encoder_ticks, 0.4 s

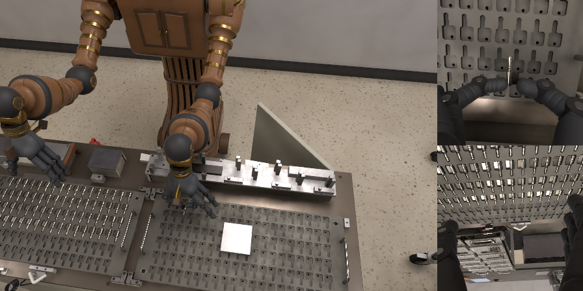R joints 65 0 67 0 -112 -90, 762 -231 981, 34 1 -94, -1 100 1, 126, tips 0 -75 145, 23 74 147, 0 74 147, -23 74 147. L joints 53 -7 67 -7 -103 91, 756 183 861, 31 3 -95, -1 -100 -3, 9, tips 0 16 129, 23 -90 139, 0 -10 130, -23 -90 139. Torso joints 611. Camera 1099 355 1758, -54 -9 -84, -14 99 -2
2783,2043,2810,2050,775,1025,126,0,-75,145,23,74,147,0,74,147,-23,74,147,2653,1974,2814,1969,881,3087,9,0,16,129,23,-90,139,0,-10,130,-23,-90,139,611

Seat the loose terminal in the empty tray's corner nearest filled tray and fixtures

2783,2043,2811,2051,775,1025,126,0,-75,145,23,74,147,0,74,147,-23,74,147,2581,1885,2881,1873,879,3093,0,0,14,128,23,-90,139,0,-7,129,-23,-90,139,611
